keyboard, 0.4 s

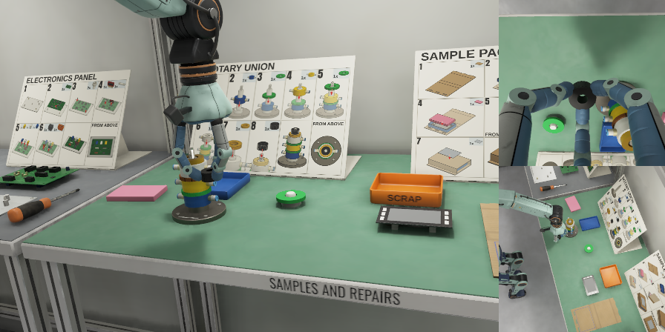R -88 226 754, 0 100 0, -61 0 79, 23, tips 0 -19 145, 18 10 146, -17 11 145. Camera 352, -3 28 96, 100 9 0

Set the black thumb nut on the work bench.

> d3 f64 s10 z17
